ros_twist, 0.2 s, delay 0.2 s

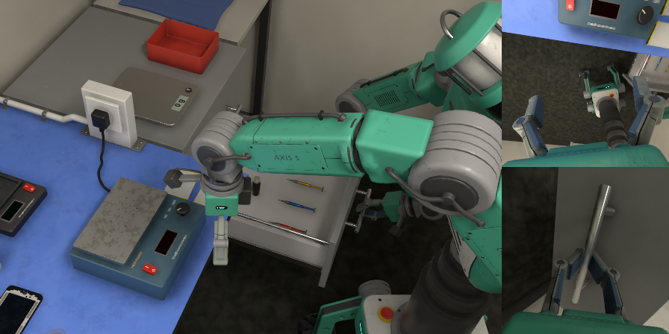R 131 -370 72, 78 -30 -55, 52 -20 83, 4. L 540 83 582, 0 0 -100, 0 -100 0, 116. Base. Camera 548 721 1450, -5 -67 -74, -100 2 5

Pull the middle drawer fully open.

right_twist: {linear: {x: -0.033, y: 0.011, z: 0.000}, angular: {x: 0.00, y: 0.00, z: 0.00}}
right_gripper: {position: 0.000}
left_twist: {linear: {x: 0.000, y: 0.000, z: 0.000}, angular: {x: 0.00, y: 0.00, z: 0.00}}
left_gripper: {position: 0.116}
cmd_vel: {linear: {x: 0.000, y: 0.000}, angular: {z: 0.00}}
